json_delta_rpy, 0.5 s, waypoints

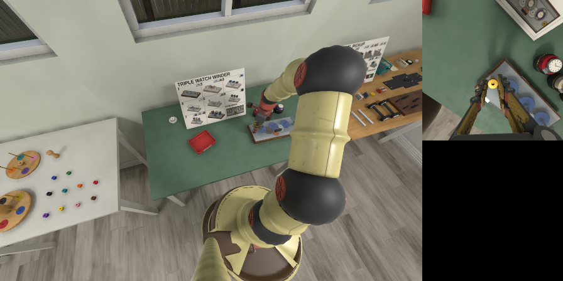R 528 -136 78, 0 -1 -100, 82 -57 0, 23. Base. Camera 42 182 887, 47 -4 -88, -9 -100 0

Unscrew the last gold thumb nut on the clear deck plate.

{"arm": {"position": {"x": -0.3, "y": -0.3, "z": 1.4}, "rotation": {"roll": 0.1, "pitch": 0.0, "yaw": 61.3}, "grip": 0.12}}
